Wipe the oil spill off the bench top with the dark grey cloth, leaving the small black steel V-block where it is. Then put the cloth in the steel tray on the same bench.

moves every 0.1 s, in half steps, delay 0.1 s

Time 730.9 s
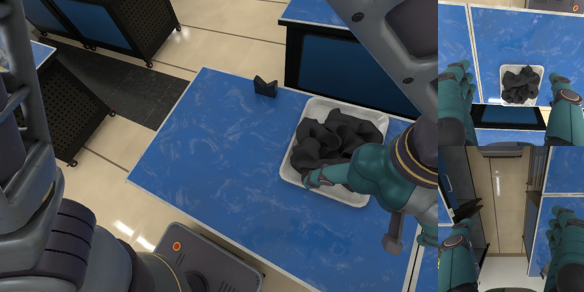C561 R551630153498600500550501587202t500381732i537616735m500616735r463616735e451494156 L550643281500600502410499543202t500620732i537383735m500383734r463383735e469479293

done
